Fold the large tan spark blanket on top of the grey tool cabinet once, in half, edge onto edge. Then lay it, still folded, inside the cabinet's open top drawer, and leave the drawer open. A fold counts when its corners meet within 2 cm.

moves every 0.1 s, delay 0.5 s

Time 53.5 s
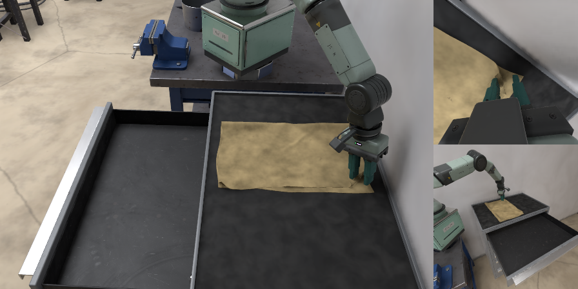C543 R590683416515597481567476429028e543581483

R508499489493500495500
R507499492494500496500
R503493496
R499485502499500500500
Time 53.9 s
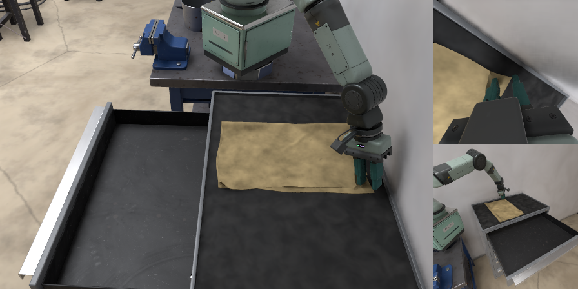C543 R594682411522592469564462433028e543579483

R495480506504500503500
R493482509508500506500
R492485510512500508500
R492489511515500510500
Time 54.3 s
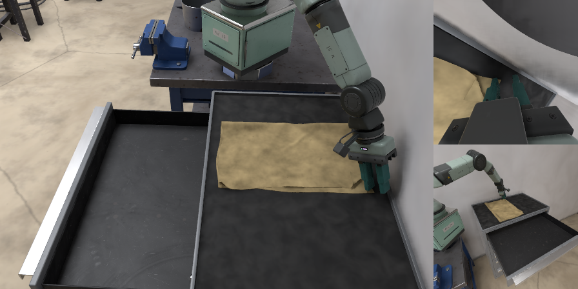C543 R597681407527588460561452437028e544580483

R492491511516500511500
R493491512517500511500
R492491512517500511500
R493492511516500510500
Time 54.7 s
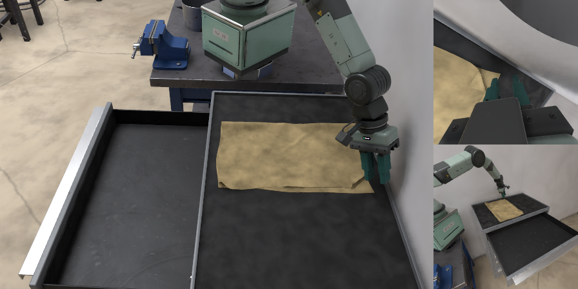C543 R595674409522592466564460434028e543575485

R495495507510500506500
hold
hold
hold
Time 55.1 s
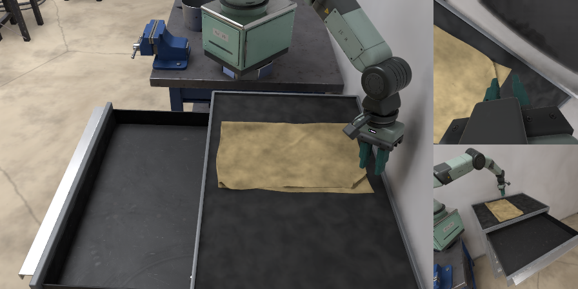C543 R592670414508599488568486428028e546579484

R491512508500501500472
R482523517500502500500
R478529521
R482528519500502500500
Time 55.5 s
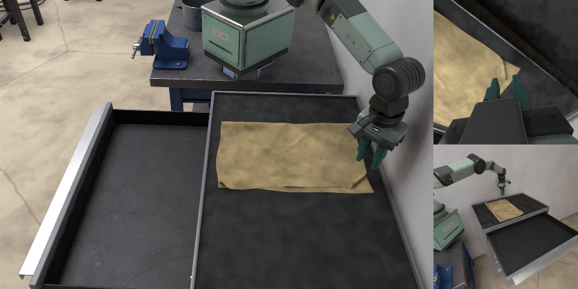C543 R590668416500600500568500427028e550586484

R488525512
R495519504
R501512498
R505506495
R507498493
